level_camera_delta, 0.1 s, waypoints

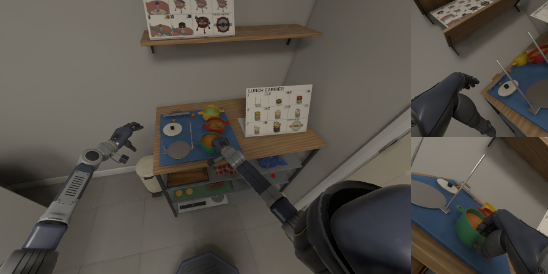R 54 655 534, -14 90 41, -30 -44 85, 11, tips 15 33 124, 21 59 125, 4 59 125, -13 63 122, -28 60 109. L -337 546 510, 16 80 57, -21 60 -77, 96, tips 15 12 123, 21 -106 124, 4 -106 125, -13 -107 122, -28 -104 102. Base. Camera 1562, 0 72 69, 100 0 0

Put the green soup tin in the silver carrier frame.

R501500500500500500492t500504500i500495500m500495500r500501499l501494500 L501500500501500500500t500500500i500500500m500500500 B500500500
